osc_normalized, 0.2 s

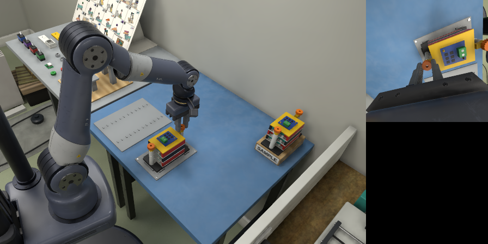R 473 48 105, 0 0 -100, -99 -17 0, 23. Base. Camera 72 -612 878, 38 61 -70, 87 -49 4

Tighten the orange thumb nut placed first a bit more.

[0.000, 0.003, -0.002, -0.008, -0.009, -0.007, 0.34, 0.000, 0.000, 0.000]
